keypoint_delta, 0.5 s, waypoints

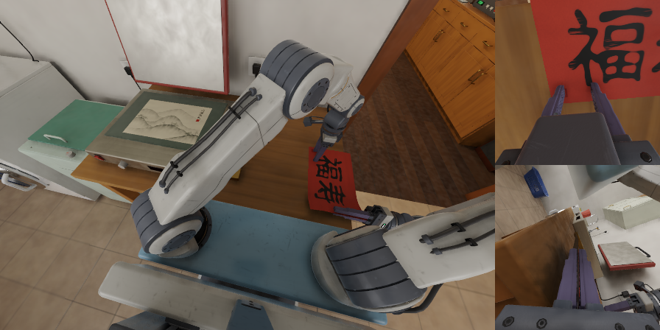R 284 520 156, -97 0 22, 10 -90 43, 2. L 279 542 396, 0 100 0, -22 0 -98, 40. Camera 1335, 0 84 53, 100 0 0

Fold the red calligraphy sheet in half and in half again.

R503474512499492496500508502 L494503502510500492512501501
